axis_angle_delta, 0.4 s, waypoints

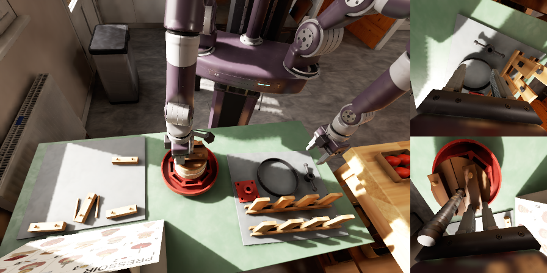R 409 -152 168, 1 0 -100, 95 32 1, 19. L 256 330 161, 0 0 -100, 88 48 0, 56. Base. Camera 744 -41 760, -60 -6 -80, -22 97 9

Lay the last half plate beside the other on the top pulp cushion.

right position: -0.1 -0.1 -0.5; gripper: 3.4
left position: 0.0 0.0 0.0
base: 0.0 0.0 0.0
